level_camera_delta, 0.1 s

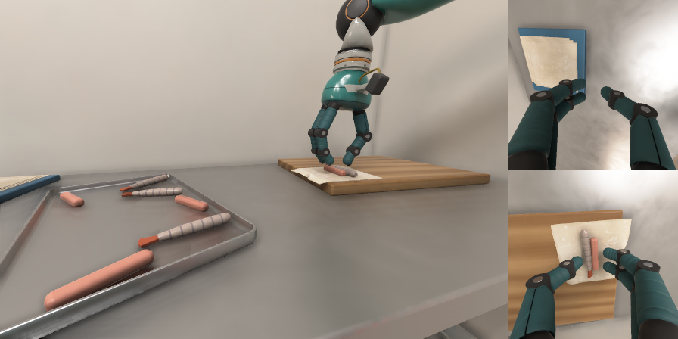R 158 55 377, -8 100 -3, -97 -8 -21, 29, tips 0 -24 145, 12 22 147, -12 22 147. L -430 20 188, -8 97 23, 29 24 -93, 21, tips 0 20 145, 12 -18 147, -12 -18 147. Base. Head -18 12. Camera 958, 0 21 98, 100 0 0

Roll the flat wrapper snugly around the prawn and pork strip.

R494499499502500493513t500494500i500507500m500507500 L500500500t500500500i500500500m500500500 B500500500
